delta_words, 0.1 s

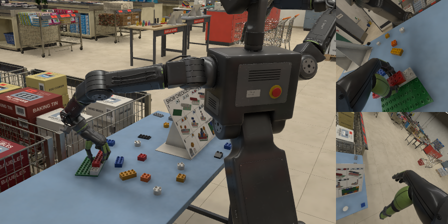R 405 253 1690, 0 100 0, -29 0 96, 96, tips 15 -12 123, 21 106 124, 4 106 125, -13 107 122, -28 104 102. L -284 700 1284, 2 100 0, -100 2 6, 30, tips 16 -24 125, 24 -69 126, 7 -69 125, -10 -43 56, -22 -42 51. Base. Camera 748, 1 35 94, 100 -2 0

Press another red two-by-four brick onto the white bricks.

R right 0 L right 4 up 20 away 2 tipaway 0 open 19t500511499i500489499m500490500r500502502l500502503 B500500500
